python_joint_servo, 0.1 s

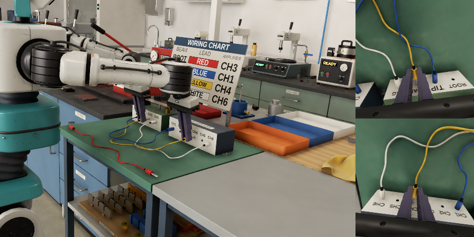R joints 86 29 -91 79 -104 77 -127, 598 -159 46, 24 -1 -97, 2 100 0, 12. L joints 95 24 -106 77 86 -69 54, 601 131 46, 24 0 -97, 1 100 0, 12. Torso joints 378. Base. Camera -318 -1102 471, 65 71 -26, 75 -66 6
right.servo_j([1.494, 0.509, -1.596, 1.382, -1.817, 1.352, -2.218])
right.gripper.move(0.012)
left.servo_j([1.650, 0.415, -1.849, 1.337, 1.501, -1.200, 0.941])
left.gripper.move(0.012)
torso.move(0.378)
base.move(0.000, 0.000, 0.000)

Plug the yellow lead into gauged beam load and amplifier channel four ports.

right.servo_j([1.496, 0.497, -1.593, 1.353, -1.815, 1.345, -2.240])
right.gripper.move(0.000)
left.servo_j([1.646, 0.404, -1.844, 1.308, 1.503, -1.200, 0.924])
left.gripper.move(0.000)
